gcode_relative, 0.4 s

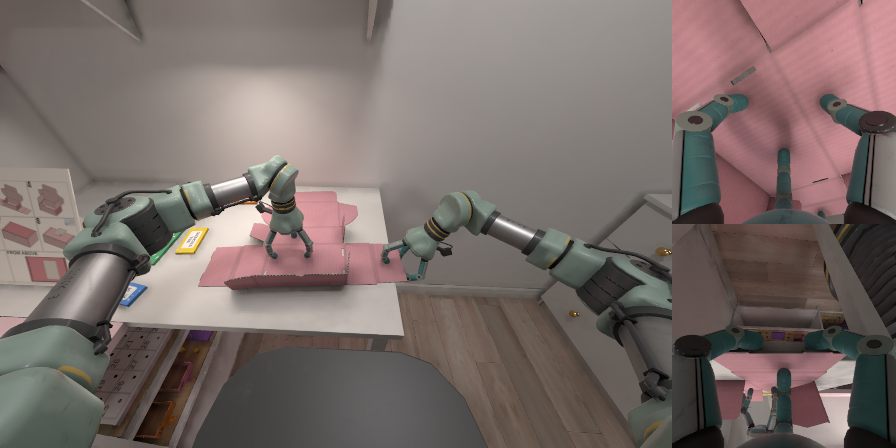R 525 -148 -9, -4 50 -87, -90 37 25, 49, tips 0 -33 133, 28 16 133, -28 16 134. L 560 156 17, -1 0 -100, 100 7 -1, 90, tips 0 53 147, 46 -27 147, -46 -27 147. Base. Camera 107 3 519, 75 3 -66, 5 -100 0

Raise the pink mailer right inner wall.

T1 G91 G1 X-0.6 Y4.4 Z26.7 A-1.5 B-0.1 C0.0 S49.9
T2 G91 G1 X0.0 Y0.0 Z0.0 A0.0 B0.0 C0.0 S91.4
T2 M100 (thumb) 0.0 0.7 -1.4
T2 M100 (index) -1.0 -0.8 -0.9
T2 M100 (middle) -1.0 0.3 -0.2
